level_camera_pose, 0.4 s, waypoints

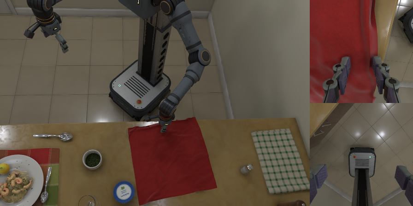R -342 890 718, 0 100 0, -75 0 66, 106. L 145 1272 514, 0 100 0, -21 0 98, 38. Camera 1295, 7 89 45, 100 -8 0
R415722430500600500425500566106 L536818378500600500479500598038

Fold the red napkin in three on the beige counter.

L536819378500600500479500598038
